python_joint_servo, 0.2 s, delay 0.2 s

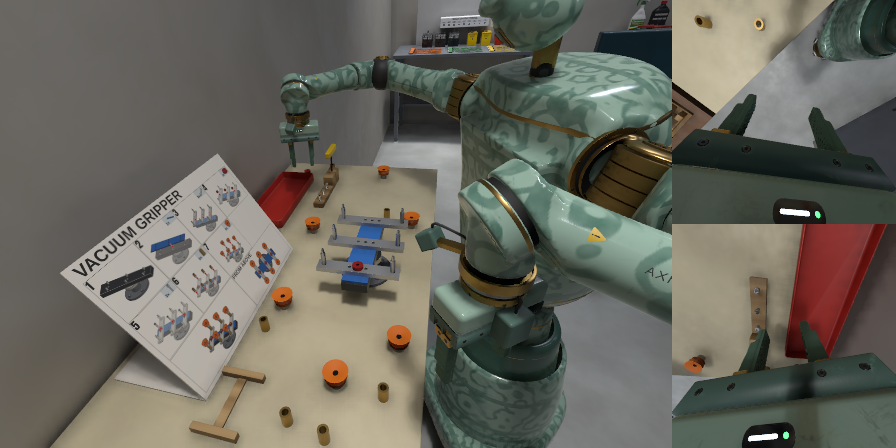R joints 112 66 -102 92 -120 107 -94, 505 -421 129, 1 -1 -100, 100 -9 1, 43. L joints 117 82 -92 129 145 -124 13, 361 356 182, 0 -1 -100, -98 -22 0, 74. Torso joints 286. Base. Camera 545 597 566, -10 -83 -55, -98 17 -7
right.servo_j([1.949, 1.157, -1.780, 1.612, -2.103, 1.876, -1.635])
right.gripper.move(0.043)
left.servo_j([2.037, 1.433, -1.609, 2.245, 2.522, -2.160, 0.227])
left.gripper.move(0.074)
torso.move(0.286)
base.move(0.000, 0.000, 0.000)

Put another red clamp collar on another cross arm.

right.servo_j([1.904, 1.241, -1.791, 1.379, -2.092, 1.830, -1.775])
